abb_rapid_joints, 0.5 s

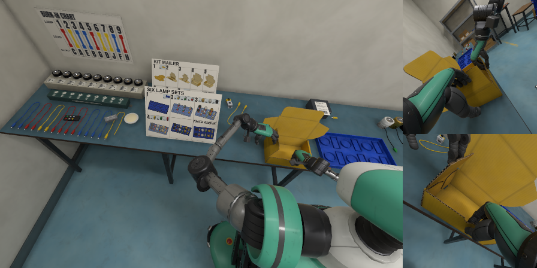R joints 30 39 -58 117 8 -78 63, 437 -93 851, 4 0 -100, 100 -1 4, 0, tips 14 41 124, 18 53 125, 5 53 125, -12 54 120, -28 52 109. L joints 49 39 -52 82 107 -64 -68, 497 75 925, 1 -32 -95, -3 95 -32, 69, tips 15 -5 125, 21 -89 126, 4 -89 125, -12 -89 121, -27 -91 109. Torso joints 314. Base. Camera -83 385 1746, 58 4 -82, 13 -99 5
T_ROB_R: MoveAbsJ [29.9,38.9,-57.5,117.2,8.3,-77.7,63.3], vmax, fine, tool0;
T_ROB_R: g_MoveTo 0.0;
T_ROB_R: Set_thumb [14.0,41.2,124.1];
T_ROB_R: Set_index [17.5,52.8,124.6];
T_ROB_R: Set_middle [4.7,53.4,124.6];
T_ROB_R: Set_ring [-12.1,53.9,120.5];
T_ROB_R: Set_little [-28.3,52.4,109.0];
T_ROB_L: MoveAbsJ [49.3,38.9,-51.6,82.2,107.0,-64.0,-68.5], vmax, fine, tool0;
T_ROB_L: g_MoveTo 68.9;
T_ROB_L: Set_thumb [14.8,-5.0,124.8];
T_ROB_L: Set_index [20.7,-89.2,125.8];
T_ROB_L: Set_middle [3.7,-88.8,125.4];
T_ROB_L: Set_ring [-12.4,-89.1,121.5];
T_ROB_L: Set_little [-27.2,-90.5,108.6];
Set_torso [314.4];
Set_base [0.0,0.0,0.0];

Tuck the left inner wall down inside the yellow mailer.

T_ROB_R: MoveAbsJ [29.6,38.6,-57.9,116.3,7.9,-77.3,63.7], vmax, fine, tool0;
T_ROB_R: g_MoveTo 0.2;
T_ROB_R: Set_thumb [23.0,74.3,107.1];
T_ROB_R: Set_index [19.8,36.5,117.3];
T_ROB_R: Set_middle [4.2,45.0,120.3];
T_ROB_R: Set_ring [-13.1,52.9,120.5];
T_ROB_R: Set_little [-26.1,48.6,107.6];
T_ROB_L: MoveAbsJ [52.5,33.8,-54.8,79.2,102.5,-64.7,-66.1], vmax, fine, tool0;
T_ROB_L: g_MoveTo 68.8;
T_ROB_L: Set_thumb [14.9,-4.9,124.8];
T_ROB_L: Set_index [20.7,-88.9,124.9];
T_ROB_L: Set_middle [4.7,-88.9,124.4];
T_ROB_L: Set_ring [-12.4,-89.0,121.5];
T_ROB_L: Set_little [-27.3,-90.5,108.6];
Set_base [0.2,0.0,0.0];
